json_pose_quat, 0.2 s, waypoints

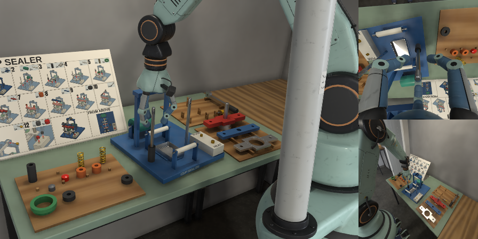R 395 169 160, 0 0 -100, 58 81 0, 42, tips 0 -29 147, 25 15 147, -25 14 147. Base. Camera -325 650 571, 71 -57 -43, -60 -80 7
{"arm": {"position": [0.395, 0.169, 0.160], "rotation": [0.002, -0.306, -0.952, 0.000], "gripper": 0.042, "thumb": [0.000, -0.029, 0.147], "index": [0.025, 0.015, 0.147], "middle": [-0.025, 0.014, 0.147]}, "base": [0.000, 0.000, 0.000]}

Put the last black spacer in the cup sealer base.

{"arm": {"position": [0.396, 0.169, 0.195], "rotation": [0.003, -0.306, -0.952, 0.001], "thumb": [0.000, -0.028, 0.146], "index": [0.026, 0.015, 0.147], "middle": [-0.026, 0.015, 0.147]}}
